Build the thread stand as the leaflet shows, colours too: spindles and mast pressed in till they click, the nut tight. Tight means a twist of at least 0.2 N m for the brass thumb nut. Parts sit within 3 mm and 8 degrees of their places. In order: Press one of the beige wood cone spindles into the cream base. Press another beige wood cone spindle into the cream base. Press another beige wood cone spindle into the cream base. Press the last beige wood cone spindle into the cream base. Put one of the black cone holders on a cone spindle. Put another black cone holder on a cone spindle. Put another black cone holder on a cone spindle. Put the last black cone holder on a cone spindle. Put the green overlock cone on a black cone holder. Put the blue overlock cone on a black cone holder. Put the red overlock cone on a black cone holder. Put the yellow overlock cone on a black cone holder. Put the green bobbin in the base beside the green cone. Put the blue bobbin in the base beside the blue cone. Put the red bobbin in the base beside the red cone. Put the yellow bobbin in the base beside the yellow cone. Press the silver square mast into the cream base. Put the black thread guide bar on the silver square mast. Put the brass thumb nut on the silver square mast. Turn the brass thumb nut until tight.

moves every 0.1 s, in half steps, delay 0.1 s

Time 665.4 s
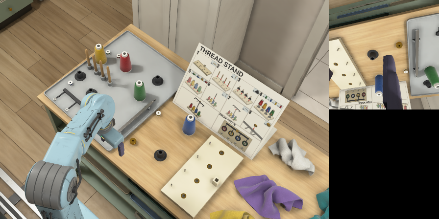C558 R459800408500600500425500566072e443716335

hold
B500504500
B500513500
B500525500
B500537500
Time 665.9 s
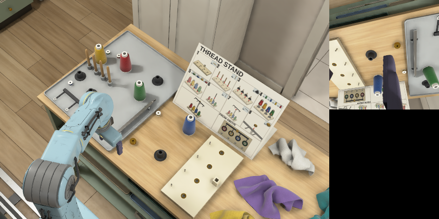C558 R456800410500600500425500566072e441716337

B500547500
B500554501
B500558501
B500561500
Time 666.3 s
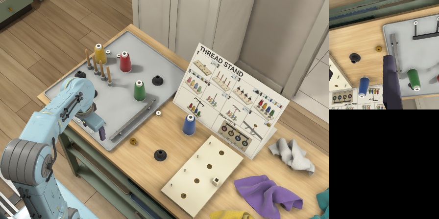C558 R440800425500600500425500566072e426716349

B500560500
B500556500
B500548500
B500538500
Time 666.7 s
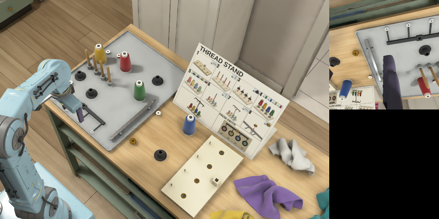C558 R420800442500600500425500566072e406716367

B500527500
B500515500
hold
hold
